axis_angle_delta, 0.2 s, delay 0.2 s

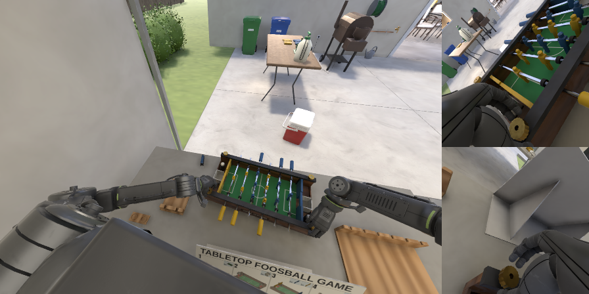R 397 -259 104, 0 2 -100, -95 31 0, 38, tips 13 14 105, 20 65 105, 5 65 105, -8 34 55, -18 32 50. L 386 187 103, -2 0 -100, -96 28 2, 38, tips 13 -14 104, 20 -65 105, 5 -65 106, -8 -34 54, -18 -32 49. Base. Camera 126 29 747, 62 24 -75, 36 -93 0

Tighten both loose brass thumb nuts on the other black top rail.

right position: 0.1 -0.1 -0.2; rotation: -0.03 0.00 1.00 21.2; thumb: 0.0 0.0 0.0; index: 0.0 0.0 0.0; middle: -0.1 0.0 0.1; ring: 0.0 0.0 0.1; little: 0.0 0.0 0.0
left position: 0.1 0.2 0.0; rotation: 0.01 -0.03 1.00 30.1; gripper: 3.8; thumb: 0.0 0.1 0.0; index: 0.0 0.0 0.0; middle: 0.0 -0.1 0.0; ring: 0.0 0.1 0.1; little: 0.0 0.0 0.0
